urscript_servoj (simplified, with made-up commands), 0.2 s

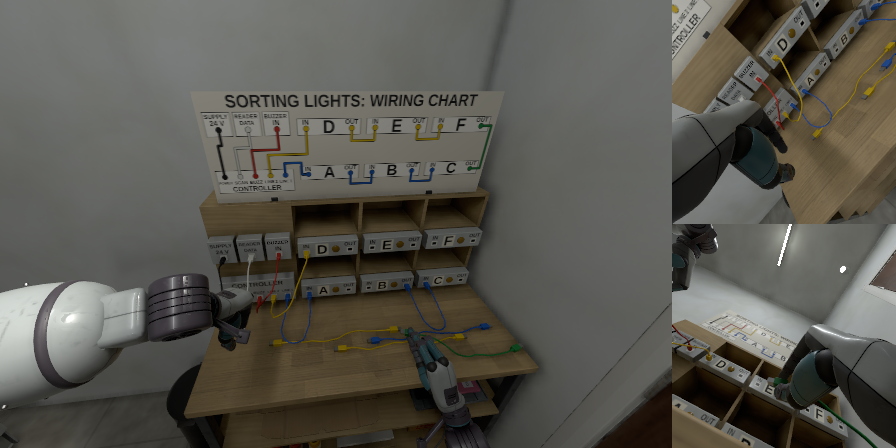R joints 2 14 -2 98 -4 50 18, 594 -210 105, 94 31 10, -12 4 99, 1, tips 22 42 153, 24 71 155, 9 56 79. L joints 80 66 -78 137 38 -80 61, 543 237 184, 3 18 -98, -99 14 0, 11, tips 22 -36 153, 24 -80 155, 9 -55 93. Torso joints 539. Base. Head 0 29. Camera 157 0 695, 88 0 -48, 0 -100 0
right: servoj([0.0285, 0.2476, -0.0404, 1.7111, -0.0628, 0.8686, 0.3073])
right: rq_move(252)
right: set_thumb([0.022, 0.042, 0.153])
right: set_index([0.024, 0.071, 0.155])
right: set_middle([0.009, 0.056, 0.079])
left: servoj([1.3876, 1.1570, -1.3696, 2.3834, 0.6713, -1.4002, 1.0701])
left: rq_move(232)
left: set_thumb([0.022, -0.036, 0.153])
left: set_index([0.024, -0.080, 0.155])
left: set_middle([0.009, -0.055, 0.093])
set_torso([0.539])
set_base([0.000, 0.000, 0.0000])
set_head([-0.0012, 0.5007])

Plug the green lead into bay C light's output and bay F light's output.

right: servoj([-0.0014, 0.2712, -0.0520, 1.7638, -0.0482, 0.7457, 0.3493])
right: rq_move(254)
right: set_thumb([0.023, 0.053, 0.150])
right: set_index([0.026, 0.061, 0.152])
left: set_index([0.023, -0.079, 0.155])
set_base([0.000, 0.000, 0.0002])
